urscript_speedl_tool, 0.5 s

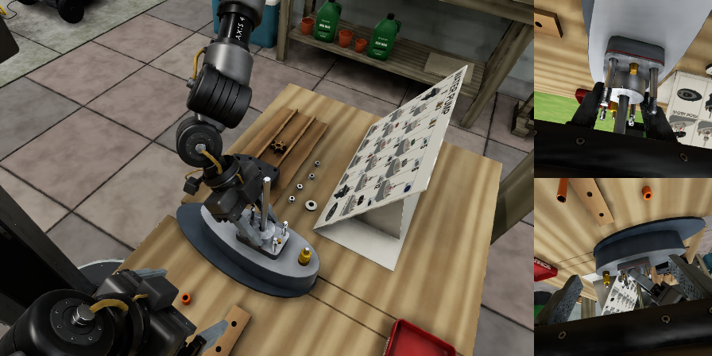R -88 477 160, 35 81 47, -80 0 60, 110. L 21 551 325, 54 78 -31, 50 0 87, 47. Base. Camera 1468, 4 77 63, 100 -5 0

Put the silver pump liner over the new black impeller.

speedl(in_tool([0.000, 0.000, 0.000, 0.00, 0.00, 0.00]), a=5) # right
rq_move(1) # right
speedl(in_tool([-0.001, 0.000, -0.002, 0.00, 0.00, 0.00]), a=5) # left
rq_move(112) # left
set_base([0.000, 0.000, 0.000])
